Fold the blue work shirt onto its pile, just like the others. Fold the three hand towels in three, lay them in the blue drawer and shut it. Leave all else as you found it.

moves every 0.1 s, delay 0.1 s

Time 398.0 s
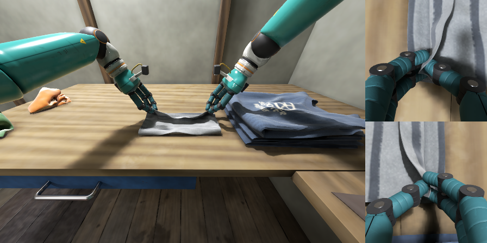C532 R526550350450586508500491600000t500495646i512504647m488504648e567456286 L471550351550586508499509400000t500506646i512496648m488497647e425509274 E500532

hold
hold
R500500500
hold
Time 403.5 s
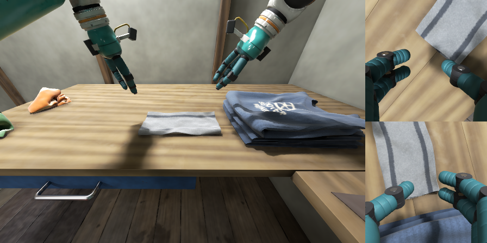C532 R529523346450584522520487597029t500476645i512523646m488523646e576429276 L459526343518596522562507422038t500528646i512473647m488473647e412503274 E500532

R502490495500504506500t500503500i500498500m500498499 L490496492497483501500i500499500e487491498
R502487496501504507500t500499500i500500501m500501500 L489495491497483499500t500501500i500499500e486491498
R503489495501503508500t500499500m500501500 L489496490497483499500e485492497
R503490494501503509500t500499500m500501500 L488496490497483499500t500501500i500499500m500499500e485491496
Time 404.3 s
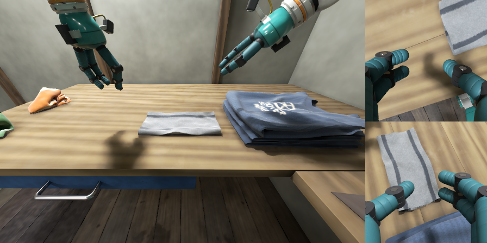C532 R531513342436570531533489594029t500477645i512523647m488523646e593428269 L448522335507598520592501462042t500530646i512471647m488471647e400494271 E500532

R504491495500503509500i500499499m500499500 L485498489497483499500e485488494
R504489496501503508500 L485496490497483499500t500501500i500499500e484487493
R503490495501503508500 L484497490497483499500e485487493
R503492495501503509500 L483499489497483499500i500499500m500499500e484488492
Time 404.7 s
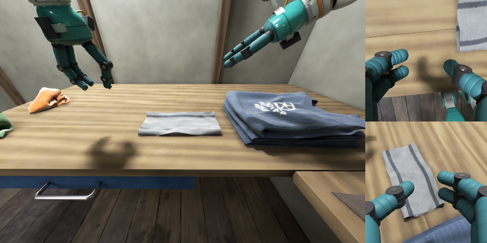C532 R532508340429561535539492592028t500477645i512521646m488522646e602430264 L442520331503598518599499488043t500530646i512470647m488470647e393489269 E500532

R503490495501503509500t500504499i500498500m500498500 L483498489497483499500e484486491
R504491495501503508500t500499500i500501500m500501500 L483498490497484499500e485485490
R504491495501503509500t500504499i500498499m500497499 L483499489497484499500e485485489
R504492496501503508500t500499500i500501500m500500501 L483500489497484499500t500501500e486486489
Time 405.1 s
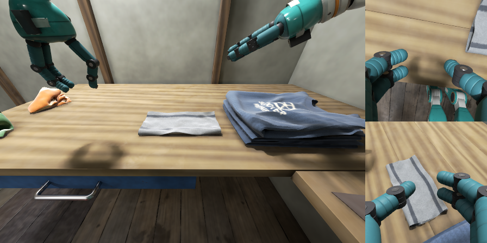C532 R533504338423551539544496590025t500478645i512521646m488521646e610434260 L434519326501599514599497513044t500531646i512470647m488470647e386483265 E500532

R503495497501502506500t500503500i500498500m500497500 L486500492498487499500e489492491
R502495498500501505500t500498501i500502501m500501501 L490499494498491499500
Rt500499501i500500501 L495500497
Rm500501500 L498500500500499500500
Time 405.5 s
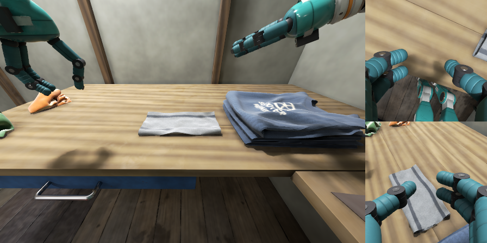C532 R535501336420543542547500588024t500479645i512521646m488520647e615439256 L428519322500599511594497533045t500532646i512470647m488470647e381479261 E500532

hold
hold
hold
B500502500
B500506500
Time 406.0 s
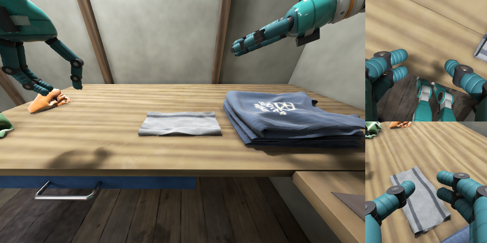C532 R535501336420542542547500588026t500478646i512521647m488521647e615439256 L428519322500599511594497534045t500532646i512470647m488470647e381479261 E500532

B500510500
B500514500
L499500500 B500518500
B500522500
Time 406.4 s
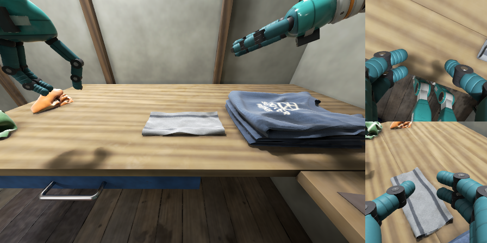C532 R535501336420542542547500588026t500478646i512521647m488521647e615439256 L428519322500599511594497533045t500532646i512470647m488470647e381479261 E500532

B499525500
B499528500
B500530500
B500533500
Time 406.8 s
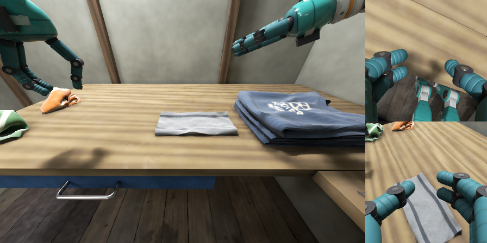C532 R535501336420542542547500588026t500478646i512521647m488521647e615439256 L428519322500599511594497533045t500532646i512470647m488470647e381479261 E500532

B499535500
B499536500
B500537500
B500537500
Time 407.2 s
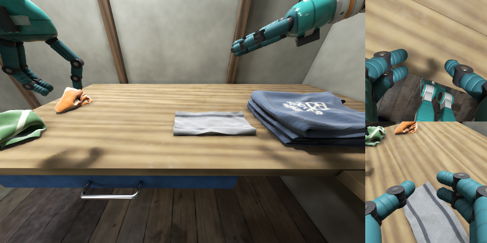C532 R535501336420542542547500588026t500478646i512521647m488521647e615439256 L428519322500599511594497533045t500532646i512470647m488470647e381479261 E500532

R500501501500501500500 B499537500
B499537500
R500499499 B500536500
B500535500
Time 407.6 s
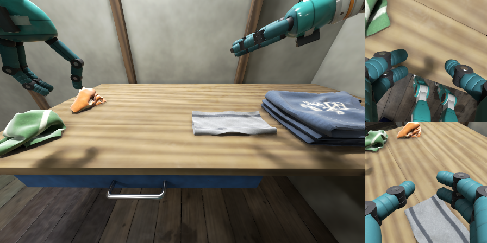C532 R535501336420542543547500588026t500478646i512521647m488521647e615439256 L428519322500599511594497533045t500532646i512470647m488470647e381479261 E500532

B499533500
B499531500
B500528500
B500525500
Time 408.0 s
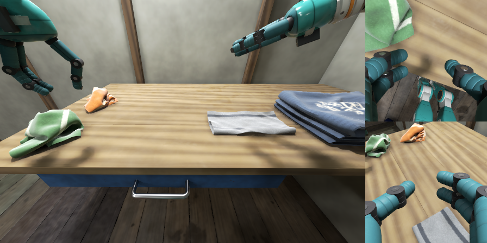C532 R535501336420542543548500588026t500478646i512521647m488521647e616439256 L428519322500599511594497533045t500532646i512470647m488470647e381479261 E500532

B500522500
B500518500
B499514500
B499511500
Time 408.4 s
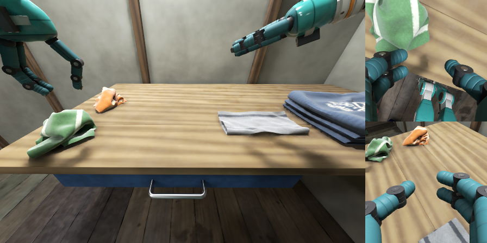C532 R535501336420543543548500588026t500478646i512521647m488521647e616439256 L428519322500599511594496533045t500532646i512470647m488470647e381479261 E500532

B500507500
hold
hold
hold
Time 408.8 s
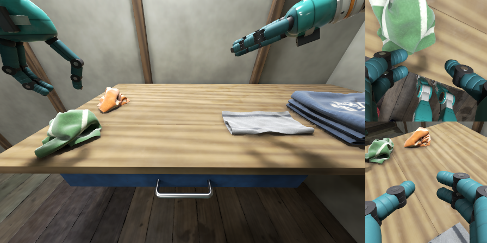C532 R535500336420542543548500588026t500478646i512521647m488521647e616439256 L428519322500599511594496533045t500532646i512470647m488470647e381479261 E500532

hold
hold
hold
hold
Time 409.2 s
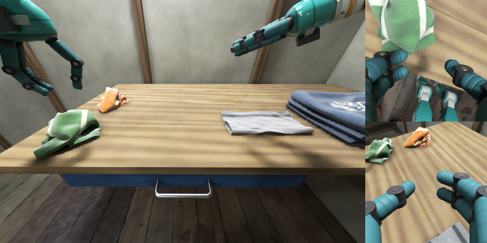C532 R535501336420542543547500588026t500478646i512521647m488521647e615439256 L428519322500599511594497533045t500532646i512470647m488470647e381479261 E500532

hold
L503505501499500500500
L507511503498499500500t500499500i500501500m500501500
L510517505497499501500t500498500
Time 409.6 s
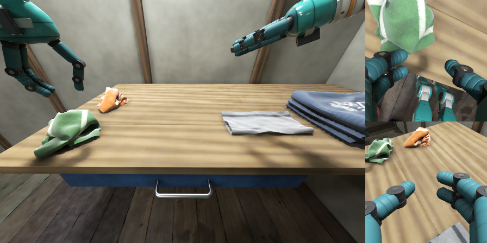C532 R535501336420542543548500588026t500478646i512521647m488521647e615439256 L429521322500600510594497534045t500532646i512470647m488470647e381480261 E500532

L511520506497499501500t500499500
L510522505497499501500t500495499i500503499m500504499
L509522505496499501500t500497500i500503500m500503500
L507523504496499501500t500496499m500503499
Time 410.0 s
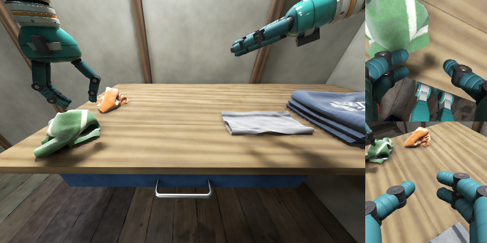C532 R535501336420542543548500588026t500478646i512521647m488521647e615439256 L433530324498600504594500535040t500529645i512471646m488472647e386484265 E500532

L506524503497499501500t500499500i500502500m500502500
L504525502497499501500t500496500i500502500m500503500
L503525502t500500501i500501500m500501500
L501525501t500501500
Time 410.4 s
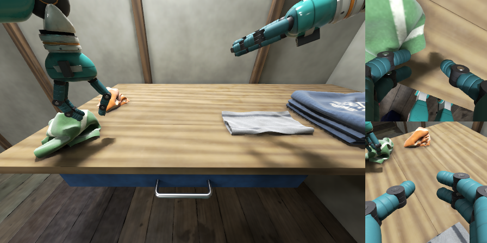C532 R535501336420542543548500588026t500478646i512521647m488521647e615439256 L435539325497600499593503537036t500526645i512474646m488474646e391488268 E500532

L500526501500500500500i500499500m500499500
L497523500
L494518499t500501500m500498500
L490511497
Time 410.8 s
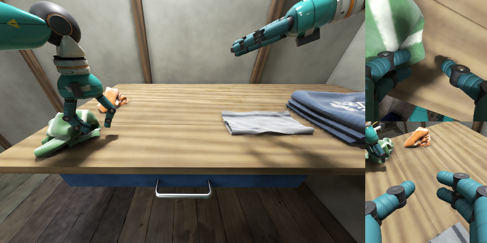C532 R535501336420542543548500588026t500478646i512521647m488521647e615439256 L435551326497600498593504537036t500527645i512473646m488474646e392493267 E500532

L489506496
L493502497
L498500499
hold
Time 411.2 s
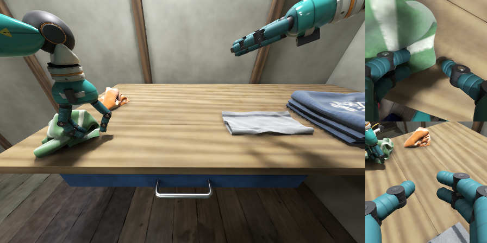C532 R535500336420542543547500588026t500478646i512521647m488521647e615439256 L431553325497600499593504537038t500528645i512473646m488473646e390494265 E500532

L500500500
hold
hold
L499503501499499503500
L498506502498499505500
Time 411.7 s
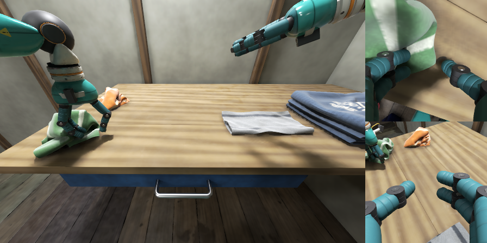C532 R535501336420542543548500588026t500478646i512521647m488521647e615439256 L431553325496600499593504537038t500528645i512473646m488473646e390494264 E500532

L499504502
L499501501
hold
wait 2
L500501500
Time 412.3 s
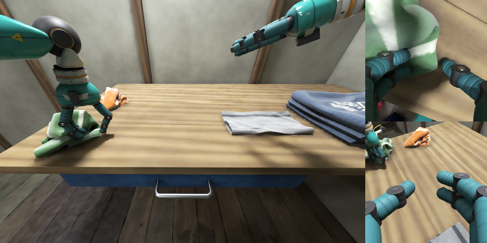C532 R535501336420542543547500588026t500478646i512521647m488521647e615439256 L431555325492600497592508537038t500528645i512473646m488473646e392494266 E500532

L500502500
L499503500
L499503500
L500503500
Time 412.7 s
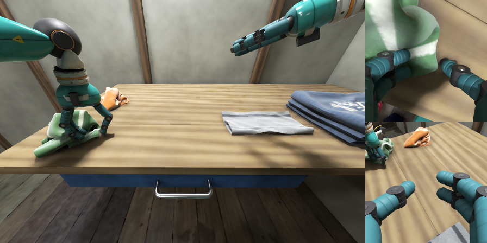C532 R535501336420542543547500588026t500478646i512521647m488521647e615439256 L430556325492600497592508537038t500528645i512473646m488473646e392494266 E500532

L500503500
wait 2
L500502499t500499500i500501500m500501500
L500503500t500493498i500505499m500505499
L500503500499500501500t500487497i500510498m500510498
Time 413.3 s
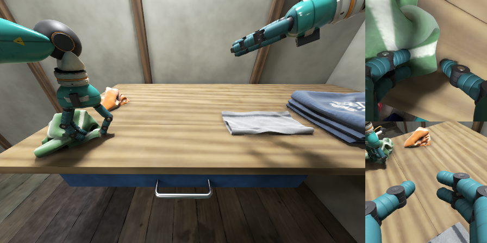C532 R535501336420542543548500588026t500478646i512521647m488521647e615439256 L430556325493600497592508537037t500527645i512473646m488473646e392495266 E500532

Lt500483495i500513497m500513497
Lt500489497i500509498m500509498
Lt500492498i500508498m500507498
L501501500t500499501i500503500m500503500
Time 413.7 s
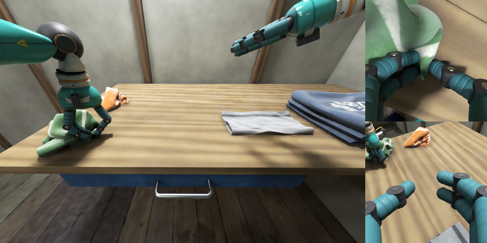C532 R535501336420542543547500588026t500478646i512521647m488521647e615439256 L430557325492600496592509537010t500511641i512485644m488485644e392495266 E500532

L501502500t500502502i500500501m500500501
L500503500t500504503i500498502m500498502
L500504499
Lt500504503i500498502
hold
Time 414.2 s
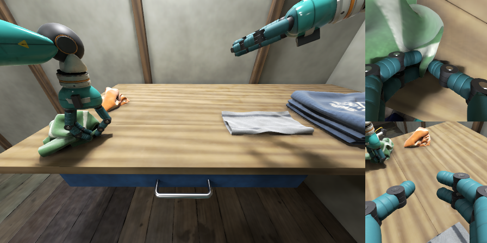C532 R535501336420542543548500588026t500478646i512521647m488521647e615439256 L431557325492600497592509537008t500511642i512487644m488486645e392495266 E500532

L500504499t500505502m500498501
L500503500t500507502i500496501m500497501
Lt500510503i500494502m500496502
Lm500495502
L500503499t500510503i500494502
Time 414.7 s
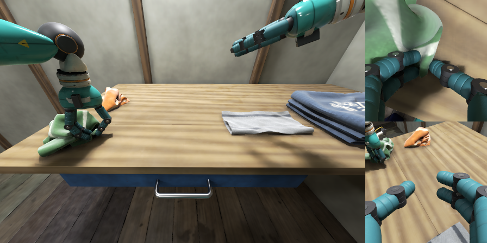C532 R535501336420542543547500588026t500478646i512521647m488521647e615439256 L431557326492600497592509537012t500513643i512485645m488483646e393495266 E500532

L500503499t500511503i500494501m500496501
Lt500508503i500497501m500499500
L501503500t500506503
L501503500t500499501i500504500m500505499
Lt500494499i500508498m500508498
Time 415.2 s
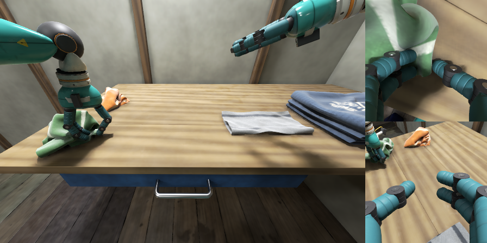C532 R535501336420542543547500588026t500478646i512521647m488521647e615439256 L431557325492600497592509537018t500516644i512480647m488481647e392495266 E500532

Lt500491497i500510497m500510497
L500502499t500494498i500507498m500507498
Lt500494498i500506498m500506498
L500502500t500498500i500503500m500503500
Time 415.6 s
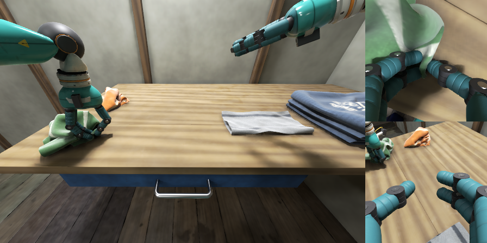C532 R535501336420542543547500588026t500478646i512521647m488521647e615439256 L431557325492600497592509537003t500509642i512488644m488489644e392495266 E500532

L500502500500500501500t500493497i500506498m500506498
L501502500499500502500t500492497i500508498m500507498
L501503500t500491496m500508497
L501503501499500501500t500491496i500508498
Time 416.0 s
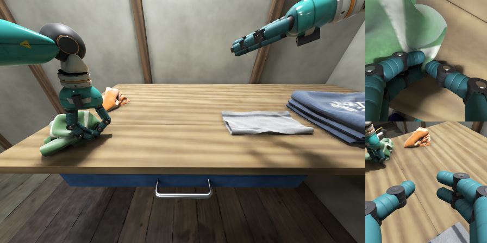C532 R535500336420542543548500588026t500478646i512521647m488521647e615439256 L431557325490599496592511537000t500508642i512491644m488491644e393495267 E500532

Lm500509497
L501503501500500501500
Lt500490496i500508497
Li500509497
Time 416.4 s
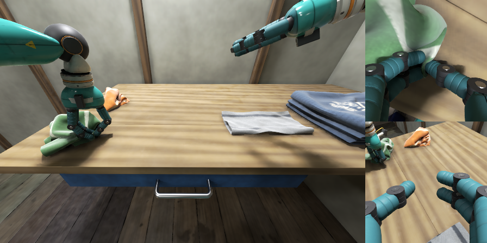C532 R535501336420542543547500588026t500478646i512521647m488521647e615439256 L431557326488599496592513537000t500507642i512491644m488491645e394495268 E500532

hold
L500503500m500510496
L500502500t500490495
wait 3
L500493500500500499500
L501485500500501498500
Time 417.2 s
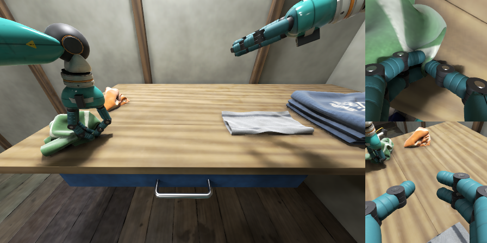C532 R535501336420542543547500588026t500478646i512521647m488521647e615439256 L431557325488599496592513537000t500507643i512491645m488491645e394495268 E500532

L502475502501501497500
L502468501501500496500i500509496
L502466501501500496500t500489495
L502466501502500497500
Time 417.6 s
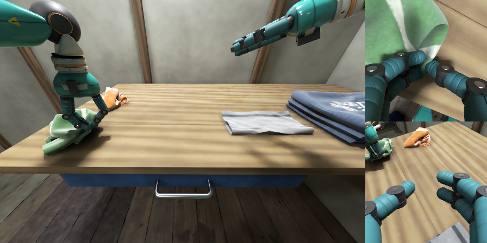C532 R535500336420542543547500588026t500478646i512521647m488521647e615439256 L432549326491600497593509537000t500507643i512491645m488491645e392490267 E500532

L504467501503500498500
L504466501503500498500
L505466501503500498500
L505466501503500498500e497478502
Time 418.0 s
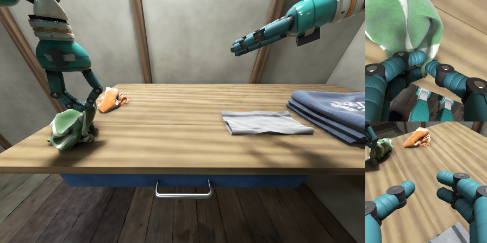C532 R535500336420542543547500588026t500478646i512521647m488521647e615439256 L434532326496600501593503537000t500507643i512491645m488491645e390484268 E500532

L506466501503500499500e497476502
L506466501503500499500e499479503
L507468501502500498500e499478502
L507467502503500498500e500476502
